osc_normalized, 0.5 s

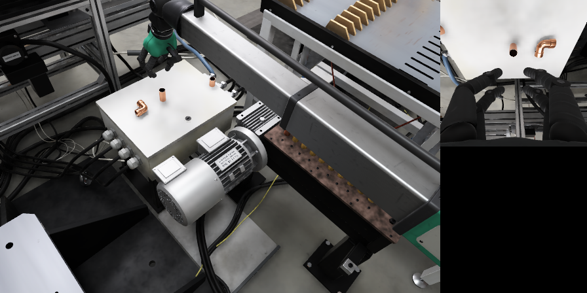R 1135 -39 132, 26 0 -96, 0 100 0, 35, tips 18 -26 146, 18 25 146, -18 25 146, -18 -25 146. Camera 473 386 759, 39 -46 -80, -68 -73 9

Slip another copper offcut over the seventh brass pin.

[0.000, -0.001, -0.145, 0.000, 0.000, 0.000, 0.39, 0.000, 0.000, 0.000, 0.000, 0.000, 0.000, 0.000, 0.000, 0.000, 0.000, 0.000, 0.000]
